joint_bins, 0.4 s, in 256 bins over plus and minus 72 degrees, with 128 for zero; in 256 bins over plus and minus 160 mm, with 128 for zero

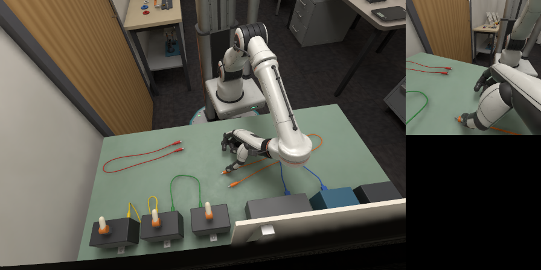R joints 4 32 80 -81 137 141, 536 -198 36, -2 -57 -82, -100 4 -1, 43, tips 22 17 177, 23 101 158, 9 62 106, -14 57 94, -30 56 85. Torso joints 287. Base. Camera 885 -325 748, -56 8 -82, 27 96 -9

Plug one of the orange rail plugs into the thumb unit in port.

126 130 124 126 129 124 47 129 144 121 129 121 125 128 128 125 128 128 126 128 128 126 128 128 128 128
